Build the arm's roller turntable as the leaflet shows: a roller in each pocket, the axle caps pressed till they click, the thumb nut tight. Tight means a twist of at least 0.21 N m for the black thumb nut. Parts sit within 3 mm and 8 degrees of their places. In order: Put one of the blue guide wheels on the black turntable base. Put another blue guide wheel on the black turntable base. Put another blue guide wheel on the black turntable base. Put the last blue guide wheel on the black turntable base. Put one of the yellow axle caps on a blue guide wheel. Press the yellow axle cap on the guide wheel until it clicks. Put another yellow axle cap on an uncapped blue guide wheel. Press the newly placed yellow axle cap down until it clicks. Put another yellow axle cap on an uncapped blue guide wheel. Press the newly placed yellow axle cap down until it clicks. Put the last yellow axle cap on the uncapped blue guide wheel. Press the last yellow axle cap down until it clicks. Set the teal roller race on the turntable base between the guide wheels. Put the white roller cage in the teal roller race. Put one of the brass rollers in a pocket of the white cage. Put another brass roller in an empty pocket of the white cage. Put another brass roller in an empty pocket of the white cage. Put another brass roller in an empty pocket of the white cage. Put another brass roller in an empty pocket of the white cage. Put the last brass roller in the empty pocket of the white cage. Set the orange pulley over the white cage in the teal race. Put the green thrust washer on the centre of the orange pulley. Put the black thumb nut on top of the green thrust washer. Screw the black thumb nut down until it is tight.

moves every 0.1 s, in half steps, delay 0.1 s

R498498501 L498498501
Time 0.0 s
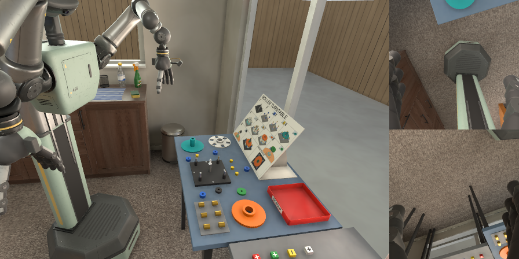C529 R409592354500600500519500598126t500425645i523574647m500574647r477574647e396487425 L467588528500600500482500402126t500576645i523426647m500426647r477426647e430502593

Ri500503499r500503499
Ri500511495r500511495
Ri500517491r500517491
Ri500521487r500521487
Ri500517489r500517489
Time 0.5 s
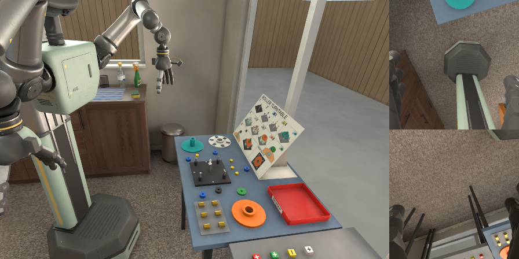C529 R409592354500600500519500598126t500425645i523589639m500574647r477589639e396487425 L467588528500600500482500402126t500576645i523426647m500426647r477426647e430502593

Ri500512492r500512492
Ri500508494r500508494
hold
hold
Rt500504500m500496500 L495500518
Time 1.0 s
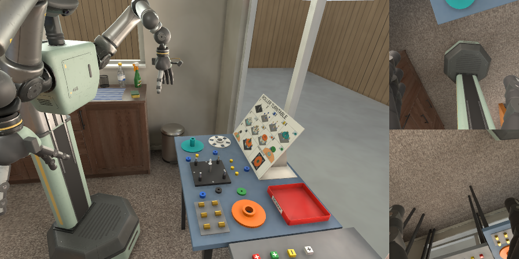C529 R409592354500600500519500598126t500424645i523602630m500574647r477602630e396487425 L467588528500600500482500402126t500576645i523426647m500426647r477426647e430502593

Rt500507500m500493500 L491500542
Rt500510500m500490500 L490498567
Rt500511500m500490500 L489498583
Rt500509500m500490500 L488498581
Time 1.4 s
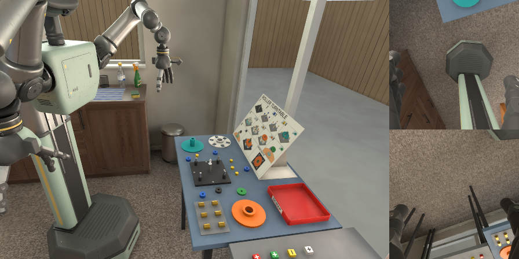C529 R409593353500600501519499598115t500433645i523603629m500565647r477603629e396487425 L465588539500600500482500402126t500576645i523426647m500426647r477426647e425506604

Rt500508499m500490499 L488498563
Rt500506499m500489499 L493498537e482506522
Rt500506500m500489500 L497500512e493498503
Rt500507500m500489500
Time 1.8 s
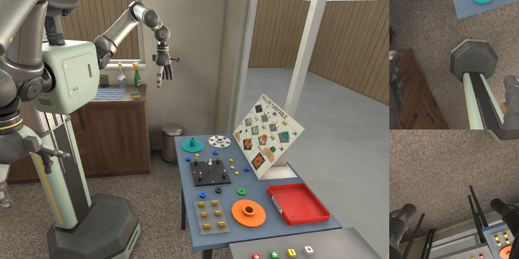C529 R409592354500600500519500598093t500442645i523603629m500552646r477603629e396487425 L464588550500600499482499402126t500576645i523426647m500426647r477426647e420508611

Rt500508500m500489500 L497498499
Rt500509500m500488500
Rt500509500m500488500
R496498502t500509500m500488500
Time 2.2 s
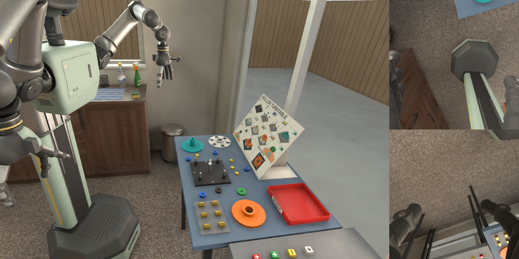C529 R409592354500600500519500598072t500449645i523603629m500539646r477603629e396487425 L464588550500600500482500402126t500576645i523426647m500426647r477426647e420508610

R495498503t500509500m500490500 L496498502
Rt500509500m500495500 L496498502
R496498502t500509500m500497500 L496498502
Rt500510500m500498500
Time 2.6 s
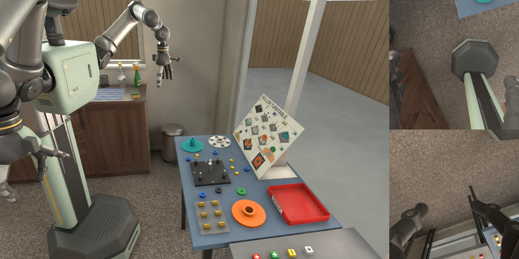C529 R408592354500600500519500598052t500459645i523603629m500529647r477603629e395487425 L463588550500600500482500402126t500576645i523426647m500426647r477426647e420508611

Rt500511500
Rt500504499m500493499
Rm500499500
R498496501t500503499m500501500 L498496501
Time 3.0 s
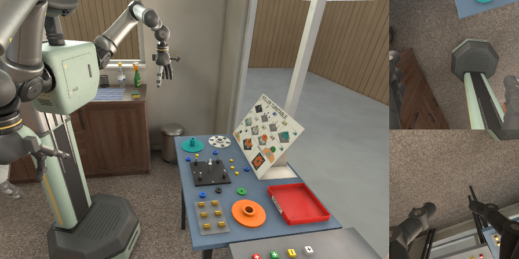C529 R408592354500600500519500598039t500468645i523603629m500525646r477603629e395487425 L463588551500600500482500402126t500576645i523426647m500426647r477426647e420508611

R498488501t500504500e502490499 L498488501e502488499
R498472501e502474499 L497472499e504472498
R497458499e502462499 L496458500e502460499
R496448500e498456501 L496450502e501456497
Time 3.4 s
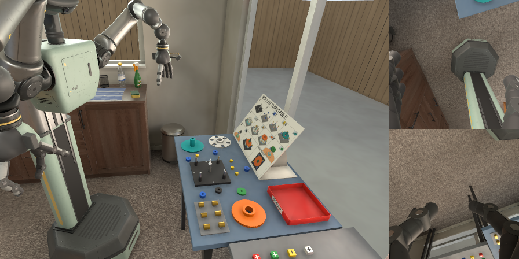C529 R408588354500600500519500598038t500471645i523603629m500527646r477603629e395481426 L463584550500600500482500402126t500576645i523426647m500426647r477426647e420502611

R496448502e498456501 L498448501e501456497
R498454501e500458500 L498452501e501456497
R498458501e502460499 L498458501e501458497
R498462501e502462499 L498462501e503460496
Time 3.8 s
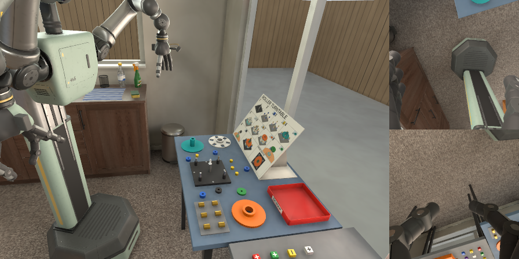C529 R408577354500600500519500598038t500471645i523603629m500527646r477603629e395472426 L463573551500600500482500402126t500576645i523426647m500426647r477426647e420493610

R498468501e505464496 L498468501e504464500
R498484501e508476494 L497482499e506476499
hold
L498500501
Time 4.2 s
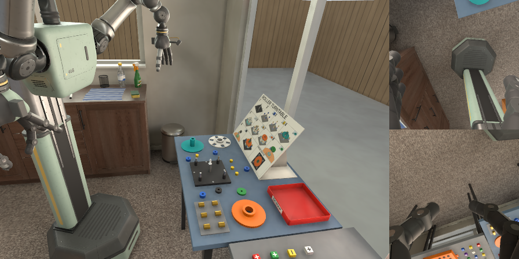C529 R408572354500600501519500598038t500472645i523603629m500527646r477603629e396466425 L463568550500600500482500402126t500576645i523426647m500426647r477426647e420487611

hold
hold
hold
B503499506
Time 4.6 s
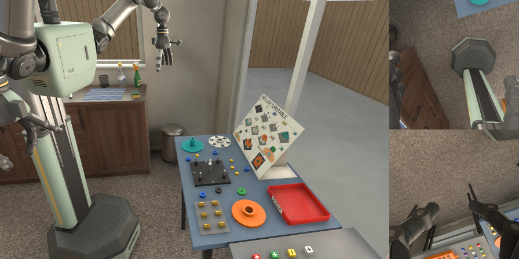C529 R408572354500600500519500598038t500472645i523603629m500527646r477603629e396467425 L463568551500600500482500402126t500576645i523426647m500426647r477426647e420488611

B510498518
B519496532
B526494544
B532493555
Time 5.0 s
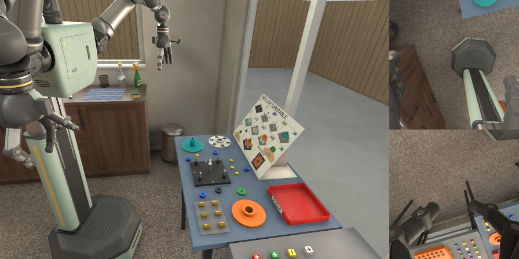C529 R428572357500600500510500600038t500472645i523603629m500527646r477603629e409467427 L465568558500600500490500400126t500576645i523426647m500426647r477426647e418488613

B538492565
B541492570
R495496503 B542492573
B541493571
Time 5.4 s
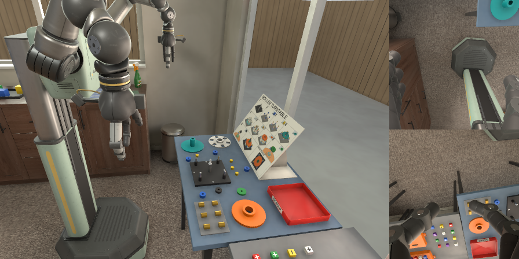C529 R474573371500600501489499599038t500472645i523603629m500527646r477603629e441467435 L469568575499600500511500401126t500576645i523426647m500426647r477426647e410488620

B539493568
B534493560
B529494551
B522495538
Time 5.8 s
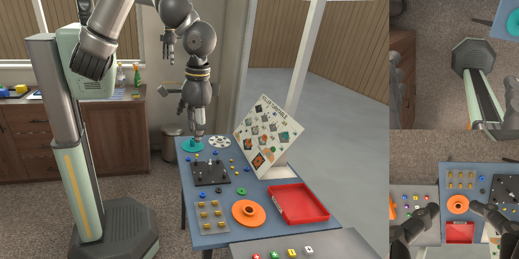C529 R511572392499600500471500596038t500472645i523603629m500527646r477603629e466467449 L468568591499600500529500404126t500576645i523426647m500426647r477426647e401488624

B515497526
B506498511
hold
hold
